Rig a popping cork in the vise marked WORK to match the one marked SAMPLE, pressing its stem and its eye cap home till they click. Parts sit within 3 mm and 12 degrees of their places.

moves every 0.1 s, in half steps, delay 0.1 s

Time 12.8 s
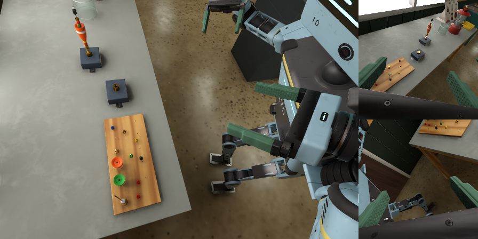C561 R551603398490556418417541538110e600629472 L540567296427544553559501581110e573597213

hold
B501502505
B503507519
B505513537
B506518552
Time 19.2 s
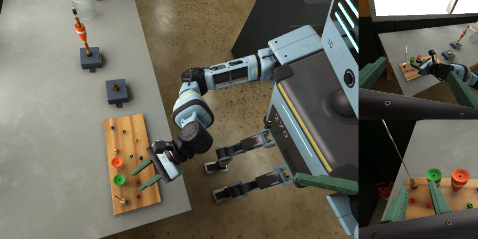C561 R490645272430555454445500584037e536642370 L552567250415544529533501595110e608597180

R485536466e498488478
R492524476500500500500e496486486
R496512488
hold
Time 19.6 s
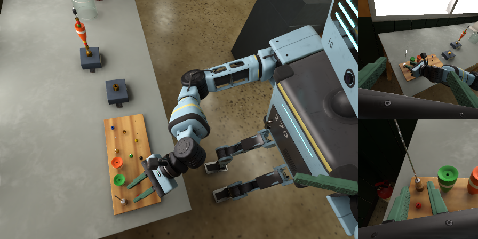C561 R487652265430555454445500584032e536640365 L552567250415544529533501595110e608597180

R500500500
hold
R498502500
R490512492
R480520486
R474524483
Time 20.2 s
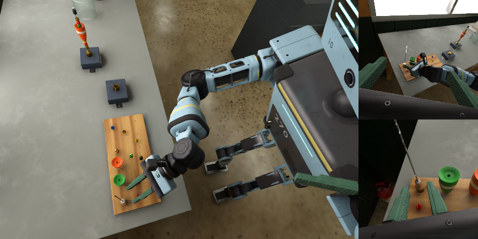C561 R486654264430555454445500584032e536640363 L552567251415544529533501594110e608597180

R474524483
R480520484e500494486
R486514490e496488492
R492506496e494486498
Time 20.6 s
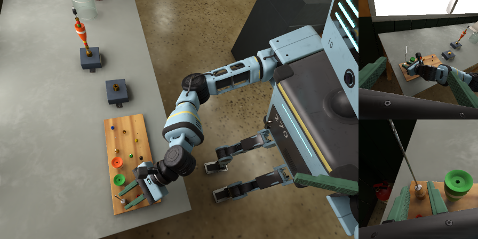C561 R480658260430555454445500584032e537639360 L552567250415544529533501595110e608597180

R496504498e494488500
Re496492500
hold
hold
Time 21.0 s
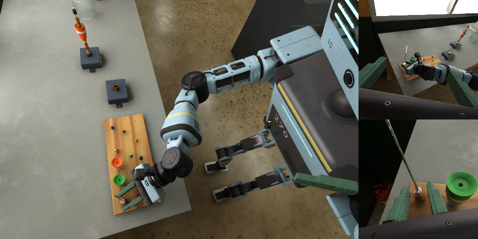C561 R480659260430555454445500584032e536637360 L552567250415544529533501594110e608597180

R500500500500500500468
hold
hold
hold
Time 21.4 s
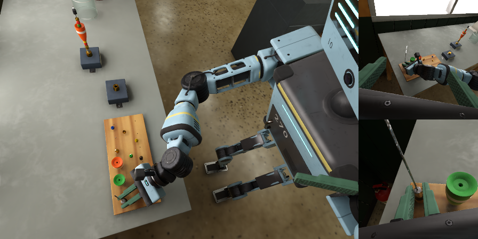C561 R480659260430555454445500584012e536637360 L552567251415544529533501594110e608597180

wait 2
R500496500
R500482500
R500464502
R504450512
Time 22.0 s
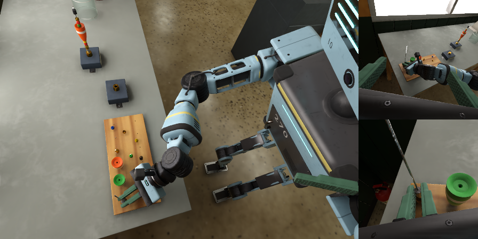C561 R480658260430555454445500584011e536637360 L552567250415544529533501594110e608597180

R511444526500502500500
R523444552500506500500
R532448577500508500500
R536454591500508500500
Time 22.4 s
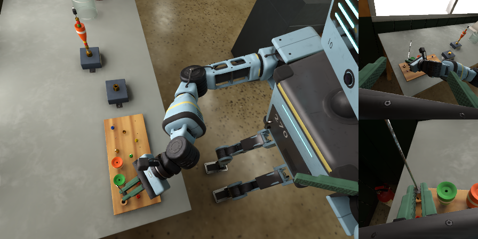C561 R483645268428554456448500585011e533633369 L552567250415544529533501594110e608597180

R532460595500508500500e494486578
R520470602500510500500
R508482608500512500500
R494498610502514498500
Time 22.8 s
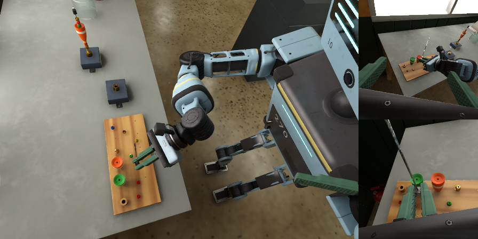C561 R489637287426554460452500588011e532631382 L552567250415544529533501594110e608597180

R482508610502514498500
R474514609500514500500
R472516607500514500500e530498587
R472516607500514500500e534492585
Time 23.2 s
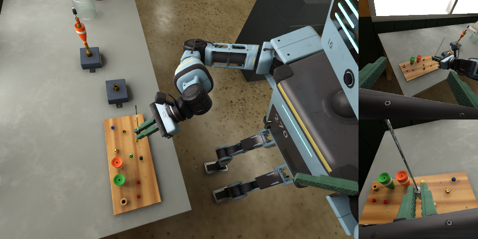C561 R486638310423554468461500592011e536632401 L552567250415544529533501594110e608597180

R472514609500514500500e538492581
R472516609500514500500e542492579
R472514609500514500500e544488575
R474514607500514500500e545484569
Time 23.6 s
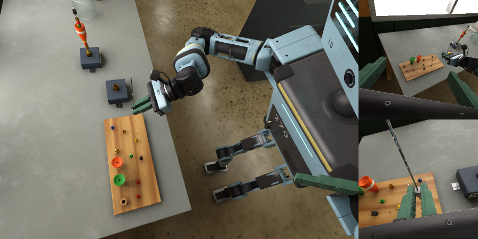C561 R480641334420554476471500596011e544630419 L552567250415544529533501594110e608597180

R474514607500514500500
R472514605500512500500
R472514599500512500500
R480510576500510500500
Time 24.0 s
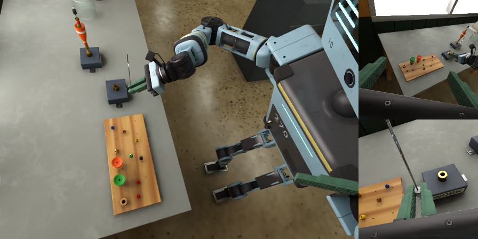C561 R474644357418554484481500598011e554627433 L552567250415544529533501594110e608597180

R487508550502506500500
R493504526
hold
hold
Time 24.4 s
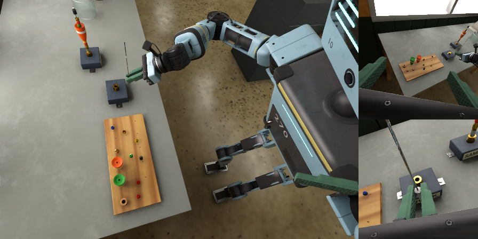C561 R470646369417554488486499599011e559625439 L552567251415544529533501594110e608597180

hold
R482500494
R462500491
R452502489e473504475
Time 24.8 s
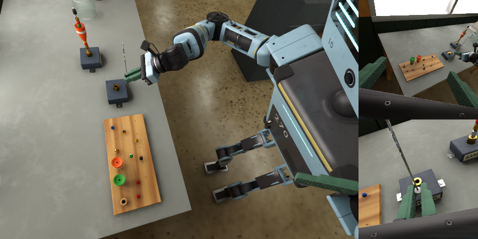C561 R468646368417555488486499599011e559625438 L552567251415544529533501594110e608597180

R454502489
R464502491
R476506495
R486510498
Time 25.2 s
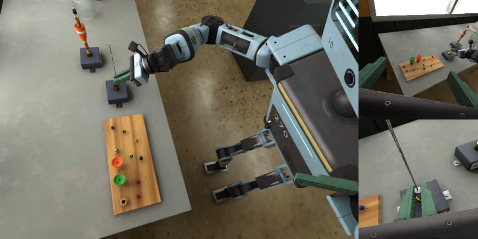C561 R459647366417555488486499599011e553626432 L552567250415544529533501594110e608597180

R494512500
R498514500
R500514500
hold
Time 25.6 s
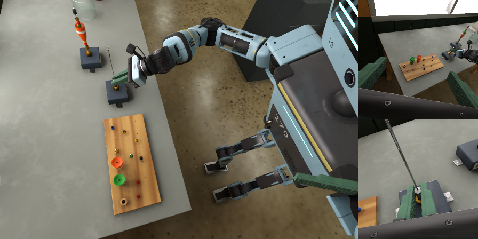C561 R457650366417554488486499599011e553628431 L552567251415544529533501594110e608597180

hold
hold
hold
hold
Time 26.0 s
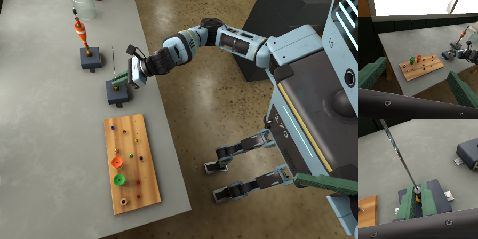C561 R457650366417554488485499599011e553628431 L552567250415544529533501594110e608597180

R500500502
hold
hold
hold
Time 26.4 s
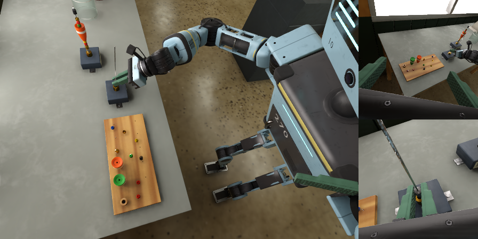C561 R457650366417554488485500599011e553628431 L552567250415544529533501594110e608597180

hold
hold
hold
R500510502
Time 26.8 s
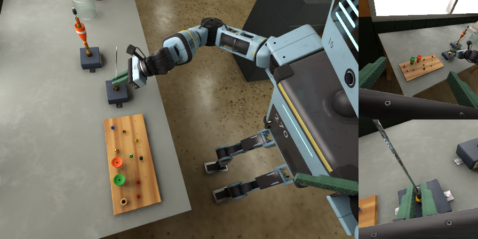C561 R457650366417554488485500599012e553628431 L552567250415544529533501594110e608597180

R500518500
R500524502
R500520502
R500520504
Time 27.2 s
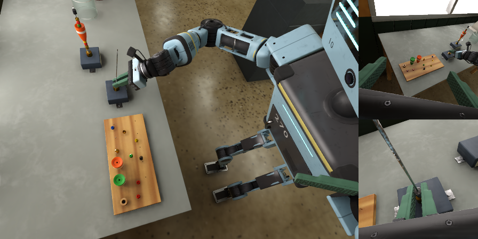C561 R458652366416553488485500599012e553629431 L552567250415544529533501594110e608597180

R500524502
R500526502
hold
R500518502
R500512502
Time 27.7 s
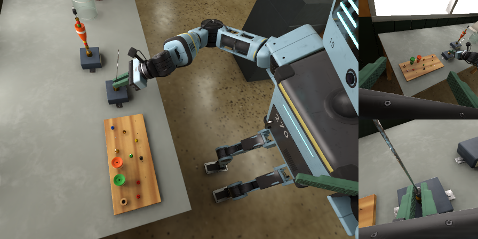C561 R458652366416552488485500599012e554630431 L552567250415544529533501594110e608597180

R500506502
R500500502
hold
hold
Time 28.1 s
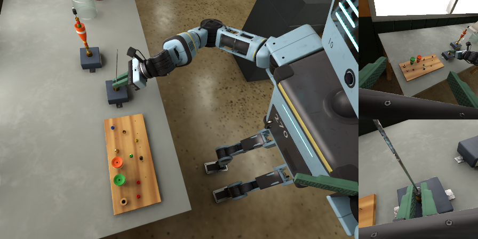C561 R457652366417554488485500599012e553629431 L552567250415544529533501595110e608597180

R500492502
R500486502
R500484502
hold
